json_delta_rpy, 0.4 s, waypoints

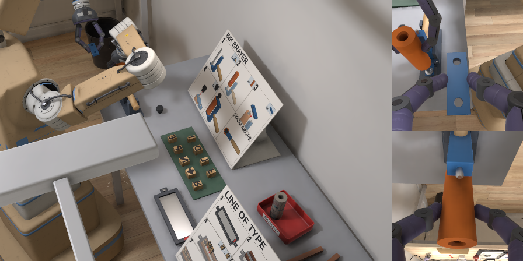R 405 -92 139, 18 47 -87, -94 35 0, 30, tips 0 -23 145, 0 23 146. L 359 13 186, -25 -66 -71, -94 35 0, 17, tips 0 17 145, 0 -16 146. Base. Camera -356 -1225 1266, 49 47 -74, 72 -69 4

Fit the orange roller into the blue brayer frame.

{"right": {"position": {"x": -0.1, "y": -0.2, "z": -47.9}, "rotation": {"roll": 0.0, "pitch": -0.1, "yaw": -0.1}, "grip": 0.13, "thumb": {"thumb_x": 0.0, "thumb_y": 26.1, "thumb_z": -11.6}, "index": {"index_x": 0.0, "index_y": -37.8, "index_z": -18.6}}, "left": {"position": {"x": 0.0, "y": -0.1, "z": 0.1}, "grip": 0.02, "thumb": {"thumb_x": 0.0, "thumb_y": -26.0, "thumb_z": -12.3}, "index": {"index_x": 0.0, "index_y": 37.5, "index_z": -22.4}}, "base": {"forward": 0.1, "left": -0.1, "turn_left": 0.0}}
